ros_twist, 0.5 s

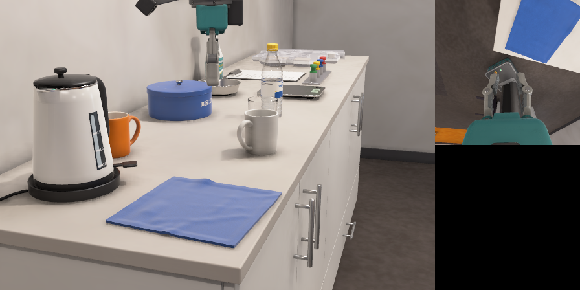R 633 -417 266, 0 0 -100, -45 -89 0, 30. Camera 962 282 396, -41 -86 -29, -90 43 -1

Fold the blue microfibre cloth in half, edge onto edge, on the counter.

twist: {linear: {x: -0.043, y: -0.006, z: 0.000}, angular: {x: 0.00, y: 0.00, z: -0.72}}
gripper: {position: 0.030}
